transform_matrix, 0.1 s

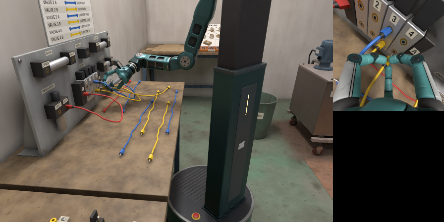R 399 410 915, 34 80 -49, 90 -43 -8, 11, tips 0 -14 137, 8 5 140, -16 9 138. Base. Camera -690 864 1290, 71 -56 -42, -62 -78 -2
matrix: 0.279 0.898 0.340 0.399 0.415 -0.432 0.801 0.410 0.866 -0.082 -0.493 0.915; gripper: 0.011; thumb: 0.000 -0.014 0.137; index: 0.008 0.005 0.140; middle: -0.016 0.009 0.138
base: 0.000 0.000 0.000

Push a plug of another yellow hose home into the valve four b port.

matrix: 0.277 0.893 0.355 0.400 0.413 -0.444 0.795 0.412 0.868 -0.073 -0.492 0.918; gripper: 0.000; thumb: 0.000 -0.008 0.133; index: 0.007 0.004 0.140; middle: -0.011 0.006 0.134
